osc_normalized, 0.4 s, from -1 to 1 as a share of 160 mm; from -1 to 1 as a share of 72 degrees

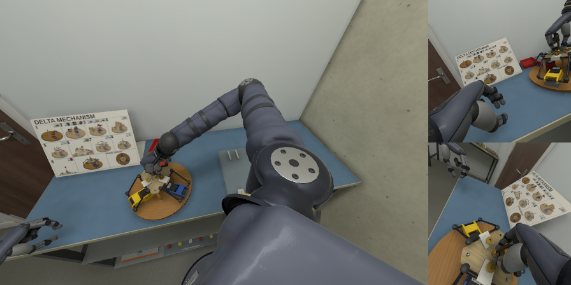R 495 -196 126, -3 9 -100, 95 31 0, 2, tips 14 35 124, 16 58 126, 7 44 63, -10 41 57, -22 41 51. L 612 144 101, -1 -47 -88, -68 65 -34, 16, tips 15 -31 124, 24 -62 125, 6 -63 125, -10 -40 66, -21 -39 59. Base. Head -55 46. Camera 96 -67 662, 40 -57 -72, -82 -57 0

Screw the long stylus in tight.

[-0.001, -0.005, 0.000, 0.007, -0.007, -0.580, 1.00, 0.000, 0.000, 0.000, 0.000, 0.000, 0.000, 0.000, 0.000, 0.000, -0.005, 0.015, -0.007, 0.000, 0.000, 0.000, 0.000, 0.000, 0.000, 0.000, 0.000, 0.000, 0.65, 0.000, 0.000, 0.000, 0.000, 0.000, 0.000, 0.000, 0.000, 0.000, 0.000, 0.000, 0.000, 0.000, 0.000, 0.000, 0.000, 0.000, 0.000, 0.000, 0.000]
